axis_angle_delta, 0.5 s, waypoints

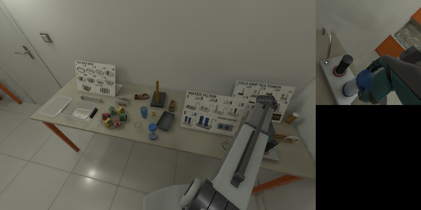R 411 -483 184, 1 -1 -100, -99 -14 0, 52, tips 16 13 122, 24 80 123, 7 80 123, -8 28 65, -17 31 56. Base. Head -2 48. Camera 32 166 914, 67 -2 -74, -4 -100 0

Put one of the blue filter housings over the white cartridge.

position: 0.1 0.1 -0.1; rotation: 0.21 0.09 -0.97 2.6; gripper: 6.4; thumb: 0.1 -0.7 0.0; index: 0.0 0.8 0.0; middle: 0.0 0.7 0.0; ring: 0.0 0.0 0.2; little: 0.0 0.0 0.2
base: 0.0 0.0 0.0
